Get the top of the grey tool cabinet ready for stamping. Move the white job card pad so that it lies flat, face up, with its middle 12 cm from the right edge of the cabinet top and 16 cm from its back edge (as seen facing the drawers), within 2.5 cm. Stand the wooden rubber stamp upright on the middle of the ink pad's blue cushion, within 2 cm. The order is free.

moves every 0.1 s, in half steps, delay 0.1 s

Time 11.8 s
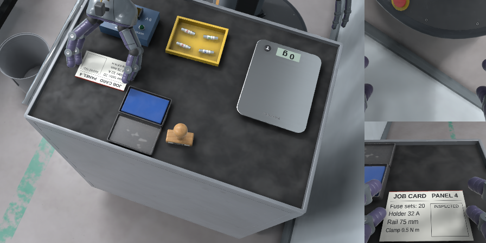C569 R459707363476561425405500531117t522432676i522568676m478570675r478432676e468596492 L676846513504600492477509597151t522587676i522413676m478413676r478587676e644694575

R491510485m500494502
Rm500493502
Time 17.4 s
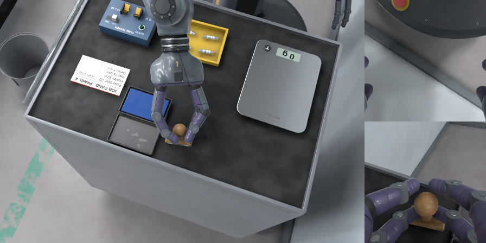C569 R506701320507555417400500492010t522485676i522513676m478517677r478486677e464604454 L676846513504600492477509597151t522587676i522413676m478413676r478587676e644694575

Rt500505500i500495500
Rt500505500i500495500
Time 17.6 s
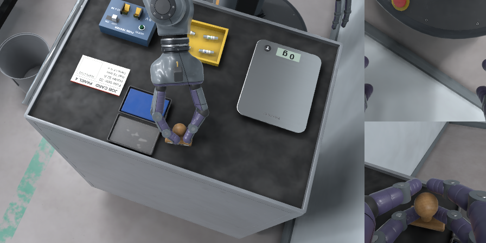C569 R506701320507555417400500492002t522488676i522510676m478518676r478485676e464604454 L676846513504600492477509597151t522587676i522413676m478413676r478587676e644694575

Rt500505500
Rt500503499i500495498m500495499r500506498
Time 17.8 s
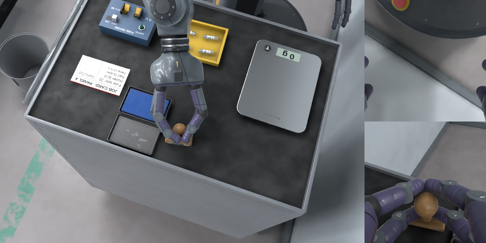C569 R506701320507555417400500492000t522491676i522508676m478518676r478485676e464604454 L676846513504600492477509597151t522587676i522413676m478413676r478587676e644694575

R500490500t500506496i500489494m500488496r500513495
R498476501t500510494i500483491m500482493r500519492
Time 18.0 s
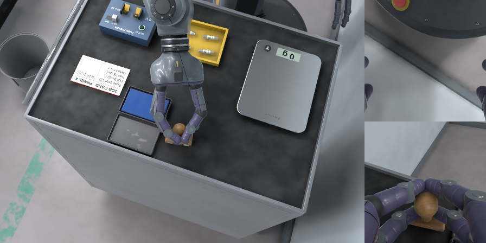C569 R506701320507555417400500492000t522492676i522508676m478517676r478486676e464603454 L676846513504600492477509597151t522587676i522413676m478413676r478587676e644694575

R487466513500504500500t500511494i500483491m500482492r500518492
R470462532500508500500i500484492
